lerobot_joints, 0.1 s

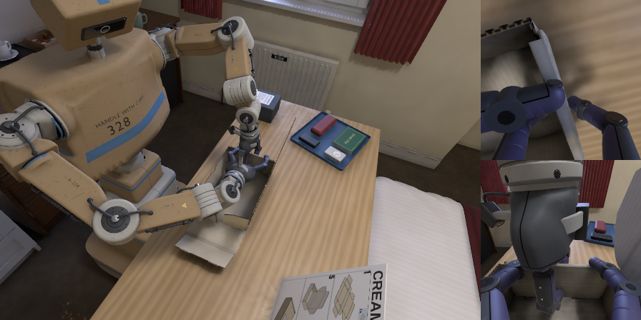R joints 71 10 -78 67 -27 28 144, 462 126 85, -3 98 -21, 100 3 0, 79, tips 0 -48 146, 0 47 147. L joints 115 4 -118 82 -69 17 65, 462 130 27, 11 6 -99, 21 97 8, 6, tips 0 17 145, 0 -6 145. Torso joints 380. Base. Camera 644 -485 736, -23 64 -73, 91 41 7
{"right_j1.pos": 70.9, "right_j2.pos": 10.3, "right_j3.pos": -77.7, "right_j4.pos": 66.5, "right_j5.pos": -27.4, "right_j6.pos": 28.3, "right_j7.pos": 144.4, "right_grip.pos": 63, "right_thumb_x.pos": 0.0, "right_thumb_y.pos": -48.2, "right_thumb_z.pos": 145.9, "right_index_x.pos": 0.0, "right_index_y.pos": 47.3, "right_index_z.pos": 147.1, "left_j1.pos": 114.8, "left_j2.pos": 3.7, "left_j3.pos": -117.7, "left_j4.pos": 82.0, "left_j5.pos": -68.9, "left_j6.pos": 17.3, "left_j7.pos": 65.2, "left_grip.pos": 5, "left_thumb_x.pos": 0.0, "left_thumb_y.pos": 16.6, "left_thumb_z.pos": 144.7, "left_index_x.pos": 0.0, "left_index_y.pos": -6.3, "left_index_z.pos": 145.2, "t1.pos": 380.0, "forward.pos": 0.0, "left.pos": 0.0, "turn_left.pos": 0.0}

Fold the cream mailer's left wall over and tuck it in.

{"right_j1.pos": 70.6, "right_j2.pos": 10.1, "right_j3.pos": -78.5, "right_j4.pos": 66.1, "right_j5.pos": -27.6, "right_j6.pos": 27.9, "right_j7.pos": 143.6, "right_grip.pos": 63, "right_thumb_x.pos": 0.0, "right_thumb_y.pos": -49.3, "right_thumb_z.pos": 146.6, "right_index_x.pos": 0.0, "right_index_y.pos": 47.2, "right_index_z.pos": 146.0, "left_j1.pos": 114.8, "left_j2.pos": 3.7, "left_j3.pos": -117.8, "left_j4.pos": 82.1, "left_j5.pos": -68.8, "left_j6.pos": 17.4, "left_j7.pos": 65.0, "left_grip.pos": 0, "left_thumb_x.pos": 0.0, "left_thumb_y.pos": 14.0, "left_thumb_z.pos": 144.2, "left_index_x.pos": 0.0, "left_index_y.pos": -2.1, "left_index_z.pos": 143.8, "t1.pos": 379.4, "forward.pos": 0.2, "left.pos": -0.1, "turn_left.pos": 0.0}
